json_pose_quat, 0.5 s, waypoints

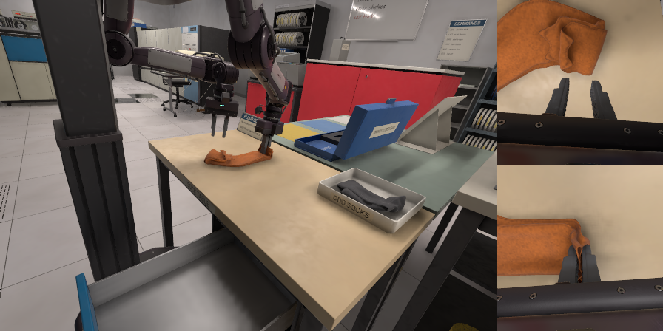R 456 -3 202, -14 -1 -99, 99 4 -14, 5. L 286 72 273, -7 6 -100, -83 56 9, 28. Base. Camera -154 -623 530, 59 69 -42, 78 -62 8
{"right": {"position": [0.456, -0.003, 0.202], "rotation": [0.045, -0.689, -0.721, 0.051], "gripper": 0.005}, "left": {"position": [0.286, 0.072, 0.273], "rotation": [0.015, 0.469, -0.882, -0.041], "gripper": 0.028}, "base": [0.000, 0.000, 0.000]}

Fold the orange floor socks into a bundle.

{"right": {"position": [0.403, 0.013, 0.276], "rotation": [-0.037, -0.745, -0.666, 0.026], "gripper": 0.000}, "left": {"position": [0.286, 0.193, 0.297], "rotation": [-0.038, 0.468, -0.883, -0.002]}}
